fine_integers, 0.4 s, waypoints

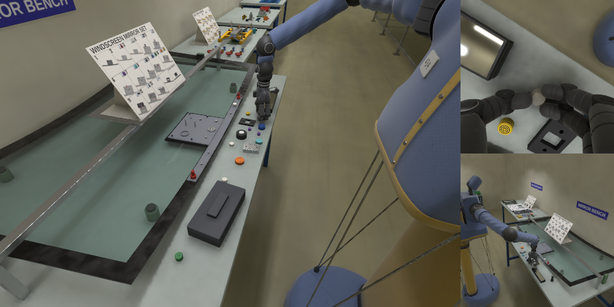R 537 -629 7, 0 0 -100, -41 91 0, 10, tips 0 -18 158, 15 14 160, -15 14 160. Base. Camera 444 540 701, 17 -76 -63, -98 -22 0
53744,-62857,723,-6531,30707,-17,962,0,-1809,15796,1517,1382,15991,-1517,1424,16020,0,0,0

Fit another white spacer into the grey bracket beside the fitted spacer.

55941,-62122,2870,-6533,30714,139,0,0,-1426,15630,1517,1013,15848,-1517,942,15804,-1,-1,2
